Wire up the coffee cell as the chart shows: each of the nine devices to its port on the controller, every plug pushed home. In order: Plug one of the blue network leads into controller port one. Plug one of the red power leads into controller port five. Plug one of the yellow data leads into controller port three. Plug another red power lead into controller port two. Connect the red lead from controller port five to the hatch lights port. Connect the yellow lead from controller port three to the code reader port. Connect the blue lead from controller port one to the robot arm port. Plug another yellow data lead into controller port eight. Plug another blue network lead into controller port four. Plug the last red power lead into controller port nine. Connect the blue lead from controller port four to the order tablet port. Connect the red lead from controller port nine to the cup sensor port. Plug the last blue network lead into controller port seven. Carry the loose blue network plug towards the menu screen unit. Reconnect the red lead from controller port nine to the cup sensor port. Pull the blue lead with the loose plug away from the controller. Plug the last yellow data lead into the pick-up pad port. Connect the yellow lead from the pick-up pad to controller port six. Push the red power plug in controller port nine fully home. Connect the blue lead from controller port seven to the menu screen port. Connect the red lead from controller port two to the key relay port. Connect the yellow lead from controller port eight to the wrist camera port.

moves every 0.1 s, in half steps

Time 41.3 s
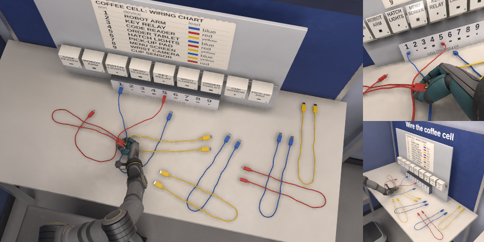C568 R438934399430550551559500581011t513522604i513553606m506537554e450853304

Rm500500498
Rm500501498
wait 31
R505484486500498500500
R512468471500494500500
R518462451500488500500
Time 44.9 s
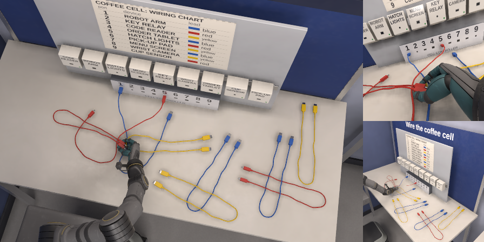C568 R439931397429550550558500582011t512522604i513553606m506538553e448851303

R523468434500480500500
R526482424500474500500
R528490418500470500500
R529496416499468502500
R527498415497466500500
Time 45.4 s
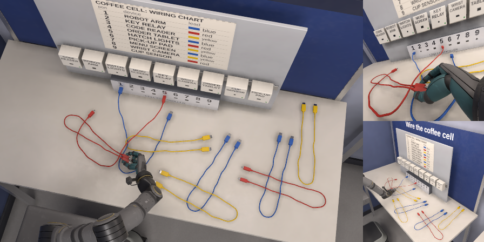C568 R445928380421550536541500591011t512522604i513553606m506538553e445845300

R529498416497466500500e507508488
R528500418500466500500
R529502416500466500500
R528504418500466500500
R526514424500468500500
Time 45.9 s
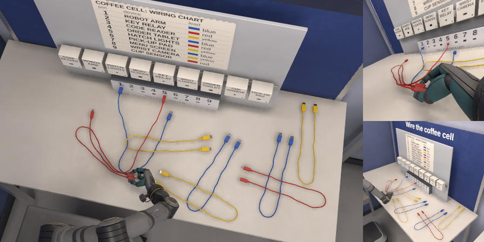C568 R450928361415550516518500598011t512522604i513553606m506538553e446847298

R522524431499472502500
R515532454
R508532476500490500500
R502522491
R501512498
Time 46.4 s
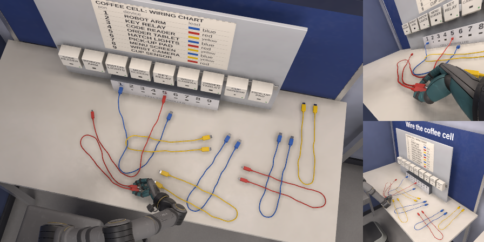C568 R453934353414550507507500600011t512522604i513553606m506538553e450853298

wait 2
R499500502
hold
Rt501507499i501493498
Rt500501500i500499500
Rt500499500i500501500
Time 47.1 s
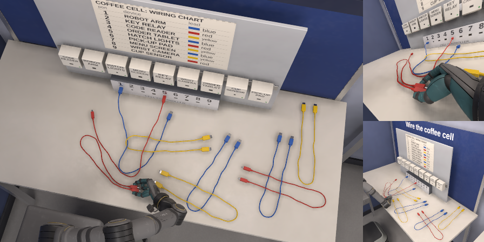C568 R453934353414550507507500600013t512521605i512554606m506538553e450853298

Rt500499500i500502500
Rt500498500i500502500
Rt500498500i500502500
Rt500493500i500508500m500499503
Ri500509500m500500505
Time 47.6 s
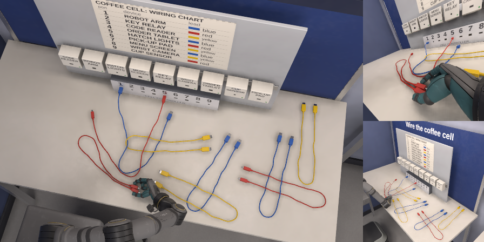C568 R453934353414550506507500600021t512516605i512561606m506537554e450853298

Rt500496500m500500505
Ri500503499m500500505
Rt501500500m499499504
Rm499499504
R499490502
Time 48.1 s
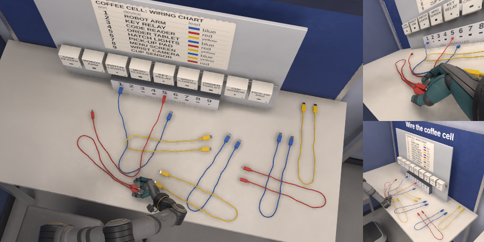C568 R453934353414550506507500600025t513513605i512565605m505537562e450853298

R499474502m500500501e490484493
R502460501e486476492
R502458501e485476493
R502466501
hold
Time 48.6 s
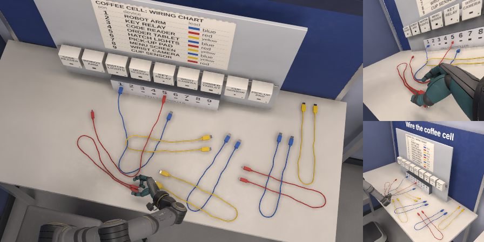C568 R453927353414550507507500600025t513513605i512565605m505537562e448849297

hold
hold
hold
R502502504498508496500
R502502507499518489500
R503504512498528483500
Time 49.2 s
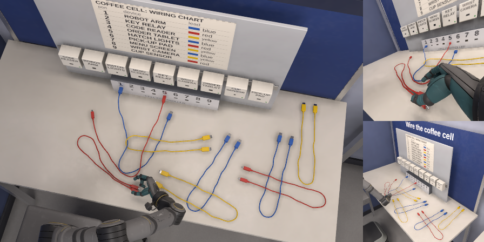C568 R453927354416553511513500599025t513513605i512565605m505537562e446847296

R503504515496534482500
R503504515495536481500
R505504514493534480500
R504504511493530482500
R503504510495524486500
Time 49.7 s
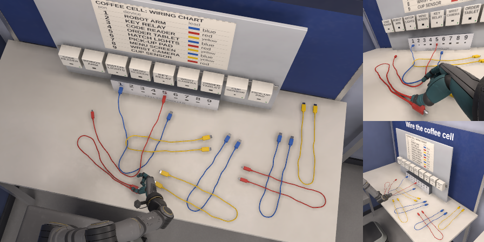C568 R455928357429565528537500593025t513514605i512565605m505537562e440839294

Re487488490
R500502503498506496500
R500500503
hold
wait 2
R504506498500502500500
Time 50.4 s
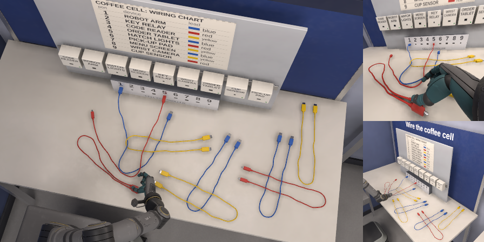C568 R455929358432567530541500591025t513514605i512565605m505537562e438838293

R505512496
R506516495500504500500
R505516494
R500512490
R495508486
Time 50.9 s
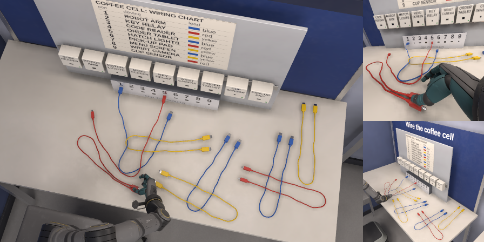C568 R456931357433567532543500590025t514514605i512565605m505537562e439839293

R492504484
R491504483
R491504483t496498499
R491504483
R492502484
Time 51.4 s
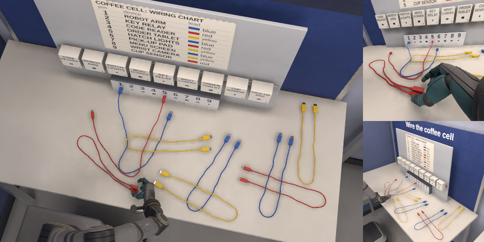C568 R454932353433567532543500590025t513514604i512565605m505537562e439839291

R494498485
R496480492t500500501
R498464499
R499458504t501500500
R501462506
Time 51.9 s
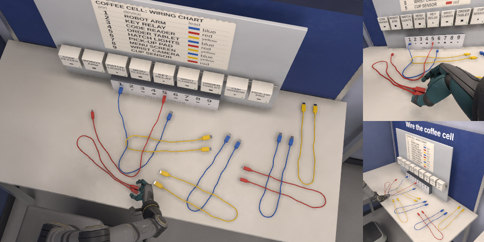C568 R453928351433567532543500590025t512513605i512565605m505537562e435835292

R501476506t501500500
hold
hold
hold
R514508505e513512493
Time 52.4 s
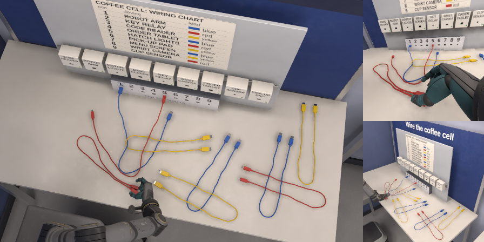C568 R453925352433567532542500591025t513513604i512565605m505537562e433834292

R527516511
R538526516
R538532519
R533534516
R526532512
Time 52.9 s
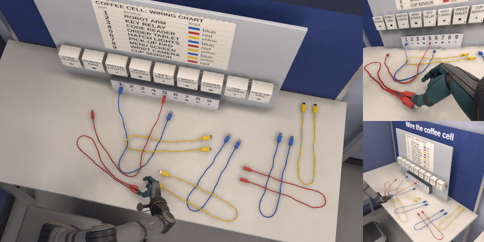C568 R461931355432567531542500591025t513513605i512565605m505537562e440840292

R515526507
R506520505
R499512502
R494504501
R492500497
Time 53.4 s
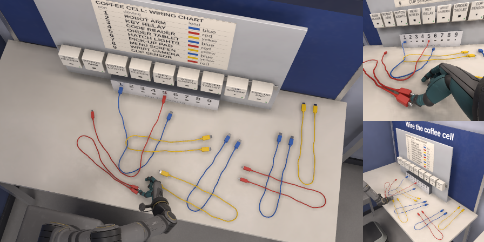C568 R462934355433567532542500591025t513513605i512565605m505537562e443843293

R493498492
R495500491
R497500490
R498500496
R498500503
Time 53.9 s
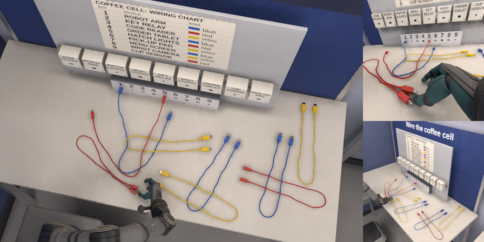C568 R461934353433567532542500591025t513513605i512565605m505537562e442842292

R495500509
R494500511
R493500510
R490500507
R489500504
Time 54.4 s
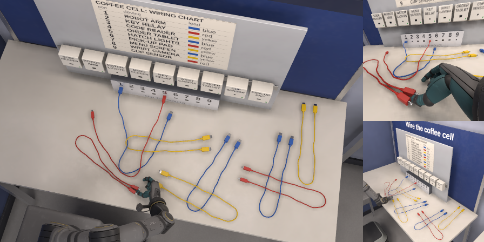C568 R459934355433567532543500591025t513513605i512565605m505537562e442842292

R488500503
R489498501
R487498500
R487498497
R488500496e496496489
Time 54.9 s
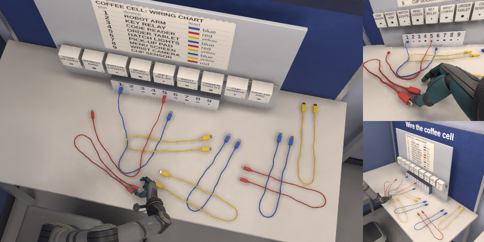C568 R456934355433567532543500591025t513513605i512565605m505537562e441841292

R488500496
R488500496
R489500494
R492500491
R493500487
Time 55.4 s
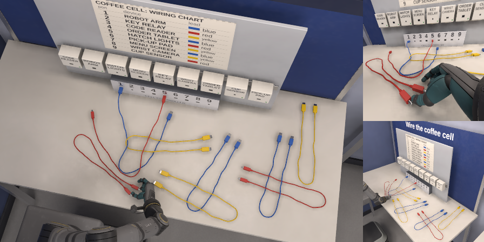C568 R454934353433567532543500590025t513513605i512565605m505537562e440840291

R493496487
R496480492
R498464499
R500458503
R501464506
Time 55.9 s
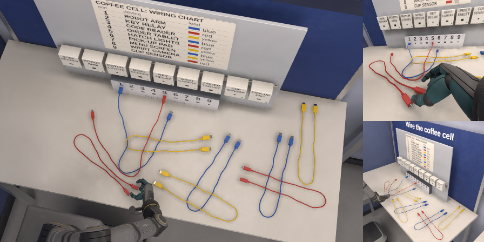C568 R454929352433567532543500590025t513513605i512565605m505537562e436836291

R501476506
hold
hold
hold
hold
R519482495500502500500t500505500i500495500
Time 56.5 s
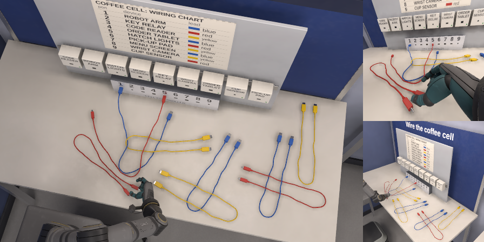C568 R454926352433567532543500591025t513514605i512565605m505537562e434835292

R537466491500506500500
R552456507500524500500t500505500
R556458533500542500500t500501500e474480500
R547470557502554501500t500505499i501494499m500500499
R536482568502560501500t499500500i500500501m500500501
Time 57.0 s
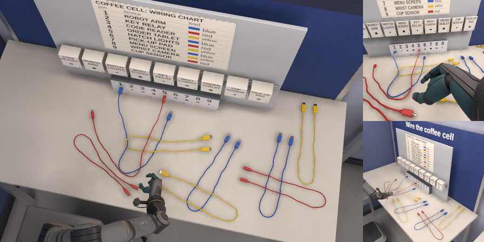C568 R464919358442566547563500578015t513520604i513558605m505537562e430832292

R528490575502564501500t500504500i500497500m501500500
R523494578502566501500t500499500i499500500m500500501
R523496578502566501500i500499500
R522498580502564501500t500499500
R520498579502564501500
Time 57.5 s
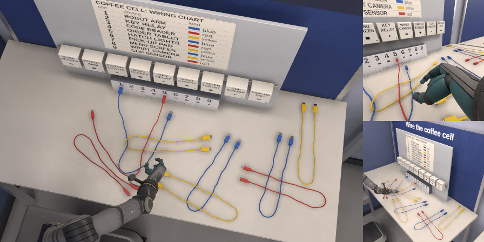C568 R471917376469565570591499541015t513520604i513559605m505536562e426828296

R519498580499564502500
R519498577499564502500
R517498576500560500500
R514498564500552500500
R509500547498538499500
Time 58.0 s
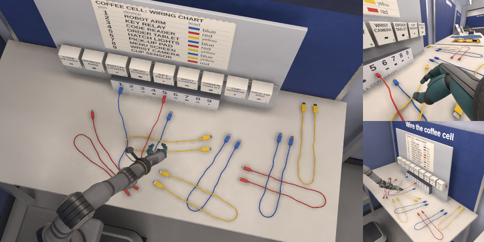C568 R476916391500564577600500500015t513520604i513559606m505536563e422827312

R505500526498524499500
hold
hold
hold
hold
